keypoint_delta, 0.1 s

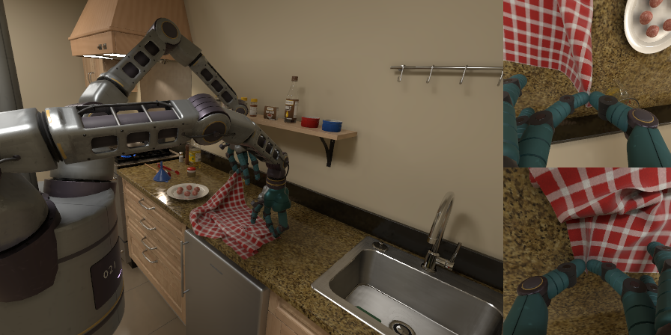R 145 638 1062, 6 99 9, -52 -4 85, 0, tips 0 -17 232, 37 124 232, 0 11 234, -37 125 232. L -49 461 1396, 0 97 24, -70 -17 70, 0, tips 0 18 231, 37 -125 232, 0 -8 234, -37 -124 232. Camera 669, 2 31 95, 100 -7 0

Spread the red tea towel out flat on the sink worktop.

R502487495500499501500499500t500511496i500500500m500483493r500500500 L493494495501501498501500498t500492497i500499499m500515493r500499499
